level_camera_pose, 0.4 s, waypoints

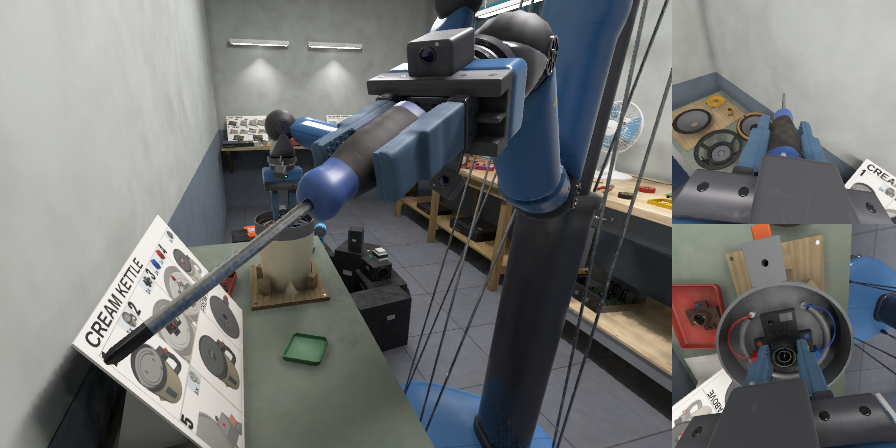R -132 297 868, -1 100 0, 96 1 27, 31. L 15 38 199, -63 31 -71, -75 0 67, 33. Base. Camera 507, 0 35 94, 100 -1 0
R467574467499600500596501527031 L504509300437531429425500567033 B500500500

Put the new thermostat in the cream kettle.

R467576467500600500596500527000 L504509300437531429425500567000
